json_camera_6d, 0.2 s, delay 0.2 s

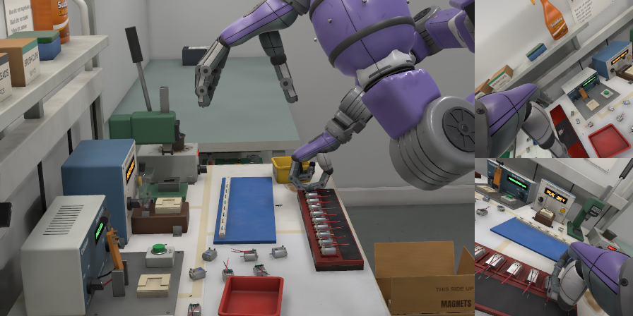R 159 76 1620, -2 99 16, -99 -3 11, 0, tips 18 39 106, 20 52 107, 7 44 67, -10 41 60. L 15 -87 1002, 2 96 28, 100 -1 -6, 96, tips 15 12 123, 21 -106 124, 4 -106 125, -13 -107 122. Base. Camera 570, -3 -96 -28
{"right": {"position": [0.159, 0.076, 1.620], "rotation": [-0.112, 0.157, -0.981, -0.994, -0.035, 0.108], "gripper": 0.000, "thumb": [0.018, 0.039, 0.106], "index": [0.020, 0.052, 0.107], "middle": [0.007, 0.044, 0.067], "ring": [-0.010, 0.041, 0.060]}, "left": {"position": [0.015, -0.087, 1.002], "rotation": [0.053, -0.285, 0.957, 0.998, -0.008, -0.058], "gripper": 0.096, "thumb": [0.015, 0.012, 0.123], "index": [0.021, -0.106, 0.124], "middle": [0.004, -0.106, 0.125], "ring": [-0.013, -0.107, 0.122]}, "base": [0.000, 0.000, 0.000]}

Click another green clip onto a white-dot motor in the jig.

{"right": {"position": [0.159, 0.078, 1.619], "rotation": [-0.112, 0.157, -0.981, -0.994, -0.034, 0.108], "gripper": 0.000, "thumb": [0.017, 0.042, 0.105], "index": [0.019, 0.049, 0.106], "middle": [0.007, 0.044, 0.067], "ring": [-0.010, 0.041, 0.061]}, "left": {"position": [0.015, -0.087, 1.002], "rotation": [0.053, -0.285, 0.957, 0.998, -0.008, -0.058], "gripper": 0.096, "thumb": [0.015, 0.012, 0.123], "index": [0.021, -0.106, 0.124], "middle": [0.004, -0.106, 0.125], "ring": [-0.013, -0.107, 0.122]}, "base": [0.000, 0.000, 0.000]}
